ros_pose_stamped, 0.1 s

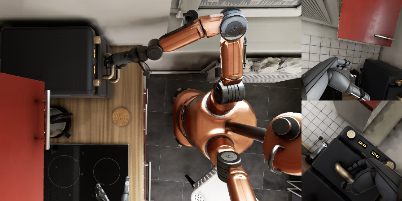R 561 -278 246, 56 24 -79, 81 0 58, 34, tips 12 16 104, 18 63 105, 3 63 105, -10 63 102. L 512 155 466, 27 -86 -43, -96 -18 -23, 81, tips 13 10 103, 18 -89 104, 3 -89 105, -11 -90 102. Camera 367 -107 1191, 2 -3 -100, -100 0 -2
right_pose: {position: {x: 0.5606, y: -0.2782, z: 0.2459}, orientation: {x: 0.642, y: 0.695, z: 0.296, w: 0.132}}
right_gripper: {position: 0.0336}
right_thumb: {thumb_x: 0.0121, thumb_y: 0.0163, thumb_z: 0.1045}
right_index: {index_x: 0.0177, index_y: 0.0625, index_z: 0.1053}
right_middle: {middle_x: 0.0034, middle_y: 0.0625, middle_z: 0.1054}
right_ring: {ring_x: -0.0104, ring_y: 0.0632, ring_z: 0.1023}
left_pose: {position: {x: 0.5119, y: 0.1547, z: 0.4657}, orientation: {x: 0.610, y: -0.585, z: 0.468, w: 0.258}}
left_gripper: {position: 0.0806}
left_thumb: {thumb_x: 0.0126, thumb_y: 0.0103, thumb_z: 0.1033}
left_index: {index_x: 0.0178, index_y: -0.0890, index_z: 0.1043}
left_middle: {middle_x: 0.0033, middle_y: -0.0895, middle_z: 0.1053}
left_ring: {ring_x: -0.0106, ring_y: -0.0901, ring_z: 0.1021}

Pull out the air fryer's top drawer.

right_pose: {position: {x: 0.5604, y: -0.2783, z: 0.2461}, orientation: {x: 0.642, y: 0.695, z: 0.296, w: 0.132}}
right_gripper: {position: 0.0307}
right_thumb: {thumb_x: 0.0122, thumb_y: 0.0222, thumb_z: 0.1045}
right_index: {index_x: 0.0177, index_y: 0.0566, index_z: 0.1053}
right_middle: {middle_x: 0.0034, middle_y: 0.0566, middle_z: 0.1053}
right_ring: {ring_x: -0.0104, ring_y: 0.0571, ring_z: 0.1023}
left_pose: {position: {x: 0.5116, y: 0.1547, z: 0.4659}, orientation: {x: 0.610, y: -0.585, z: 0.468, w: 0.258}}
